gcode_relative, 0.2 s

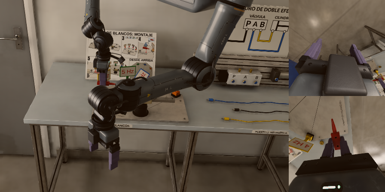R 179 -291 182, 0 0 -100, 70 72 0, 23. L 519 183 242, 0 0 -100, 0 -100 0, 94. Base. Camera 949 779 925, -60 -61 -53, -74 67 7

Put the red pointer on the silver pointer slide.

T1 G91 G1 X-37.2 Y32.6 Z1.3 A0.1 B0.0 C0.6 S13.7
